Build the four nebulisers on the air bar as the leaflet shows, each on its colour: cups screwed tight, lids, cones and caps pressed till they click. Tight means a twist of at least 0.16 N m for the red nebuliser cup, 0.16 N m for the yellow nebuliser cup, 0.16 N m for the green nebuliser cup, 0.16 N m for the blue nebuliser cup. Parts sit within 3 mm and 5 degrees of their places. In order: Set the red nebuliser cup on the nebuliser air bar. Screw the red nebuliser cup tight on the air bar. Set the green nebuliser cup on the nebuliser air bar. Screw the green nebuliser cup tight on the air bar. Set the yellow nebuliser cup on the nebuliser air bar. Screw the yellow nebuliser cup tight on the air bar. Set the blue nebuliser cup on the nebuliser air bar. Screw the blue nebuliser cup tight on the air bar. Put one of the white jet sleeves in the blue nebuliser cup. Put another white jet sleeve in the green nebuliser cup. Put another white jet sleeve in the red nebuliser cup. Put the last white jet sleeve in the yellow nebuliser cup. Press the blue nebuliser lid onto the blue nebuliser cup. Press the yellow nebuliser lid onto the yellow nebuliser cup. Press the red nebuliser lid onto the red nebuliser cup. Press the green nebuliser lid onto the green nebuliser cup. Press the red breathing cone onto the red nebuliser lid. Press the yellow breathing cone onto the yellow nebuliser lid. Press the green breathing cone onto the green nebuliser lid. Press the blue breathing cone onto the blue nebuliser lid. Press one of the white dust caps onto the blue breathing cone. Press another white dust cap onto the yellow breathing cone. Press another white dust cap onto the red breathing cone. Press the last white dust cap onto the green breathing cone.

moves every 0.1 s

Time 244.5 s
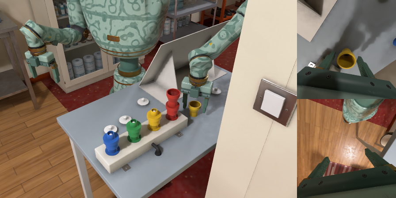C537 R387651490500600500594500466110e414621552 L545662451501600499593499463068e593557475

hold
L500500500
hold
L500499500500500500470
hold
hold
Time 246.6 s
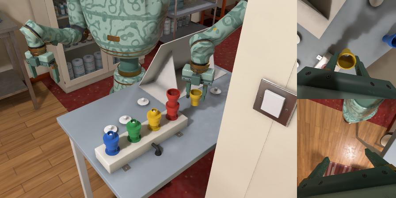C537 R387651490500600500594500466110e414622552 L545646451501600499593499463047e597550481

L496455498
L495451497
L492450495
L488452492
L480461485
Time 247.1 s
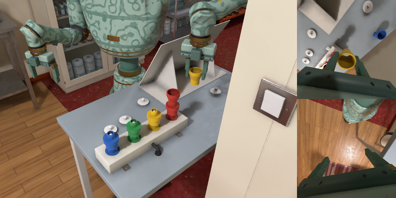C537 R387651490500600500594500466110e413621552 L541620448501600499593499463047e600544487

L471474479
L464489473
L460502470
L458508470e468511457
L460509471
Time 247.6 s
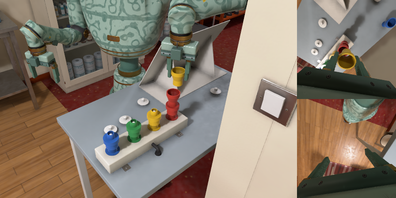C537 R387651490500600500594500466110e414622551 L523615434501600500593499463047e587551466

L461508471
L464509474
L470511478
L478512484
L488512491
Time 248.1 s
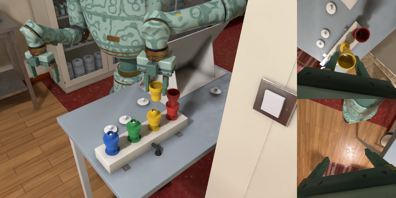C537 R387651490500600500594500466110e414622551 L505621421501600500593499463047e570555452

L497512497
L501509500499500500500
L501505501
L500502501
L500501500
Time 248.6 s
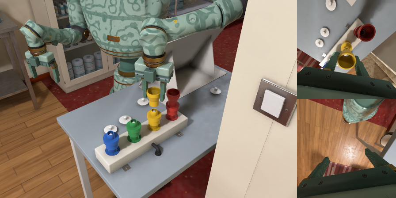C537 R387651490500600500594500466110e414622551 L504625420501600499593498463047e569557451

hold
hold
hold
L500506501
L500512501500500501500
L501514501
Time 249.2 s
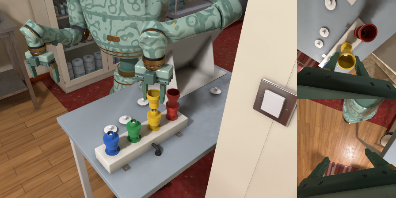C537 R387651490500600500594500466110e414622551 L504628420501600499593499463047e569559452

L501513500
L500512500
L500511500
L500510501
L500509500
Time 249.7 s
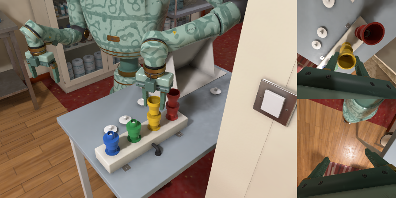C537 R387651490500600500594500466110e414622551 L504634420501600499593499463047e568562452

L500507500
L500505500
L500505500
L500506500
hold
hold
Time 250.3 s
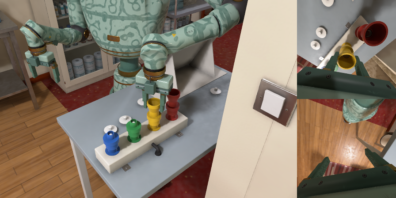C537 R387651490500600500594500466110e414622551 L504636420501600499593499463047e568563452

L500505500
L500503501500500500523
hold
hold
hold
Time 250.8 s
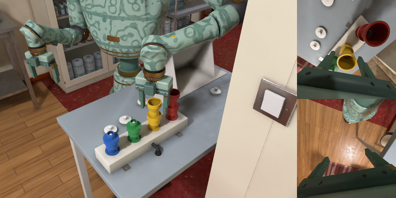C537 R387651490500600500594500466110e414622551 L504637420501600499593499463070e568563452

L501497501
L501492500
L501484499
L503473501
L508465505
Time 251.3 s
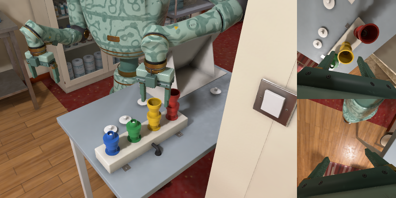C537 R387651490500600500594500466110e414622551 L505628421501600498593499463070e570560452

L522471512
L537481519501500500497
L545491523501500500507
L548498525
L548503525
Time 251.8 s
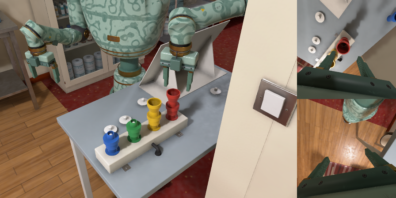C537 R387651490500600500594500466110e414622551 L527621432500600498593499463067e587552466

L547506524
L547507524
L547508524
L547508524
L546507523
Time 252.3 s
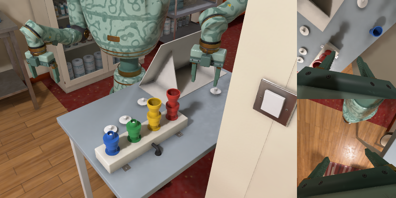C537 R387651490500600500594500466110e414622551 L552626445500600499593499463067e601544489

L547507523
L546507523e510483541
L547507524
L546507523
L546507523
